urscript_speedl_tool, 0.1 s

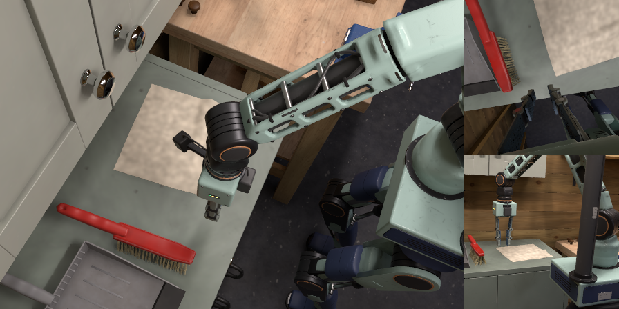R 62 867 324, 0 100 0, 30 0 95, 32. Camera 981, 9 89 44, 99 -10 0

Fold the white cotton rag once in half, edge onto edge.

speedl(in_tool([0.048, 0.137, 0.139, 0.01, -0.02, -0.15]), a=5)
rq_move(204)
